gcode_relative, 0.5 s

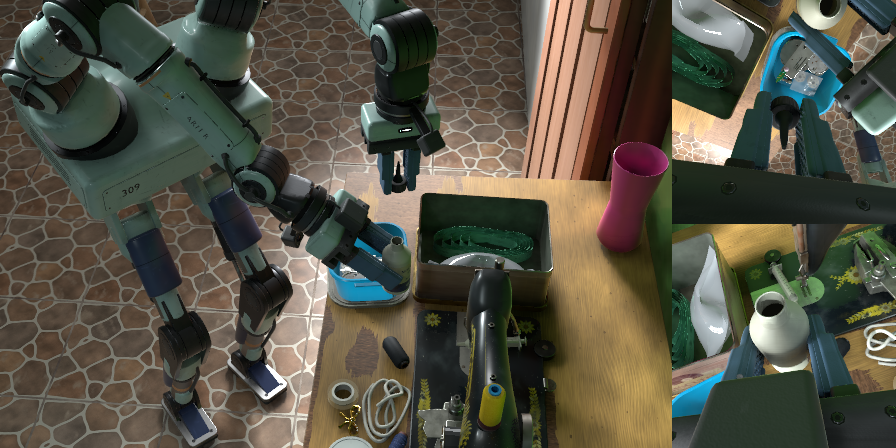R 531 41 131, 70 47 -54, 56 -83 0, 38. L 472 95 221, 0 0 -100, -45 -89 0, 23. Camera 1147 -531 1041, -57 43 -70, 62 78 -2

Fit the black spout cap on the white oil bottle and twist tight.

T1 G91 G1 X-37.9 Y6.9 Z2.2 A0.1 B-0.1 C0.5 S26.1
T2 G91 G1 X2.1 Y-33.9 Z-4.1 A0.0 B-0.1 C0.7 S9.6
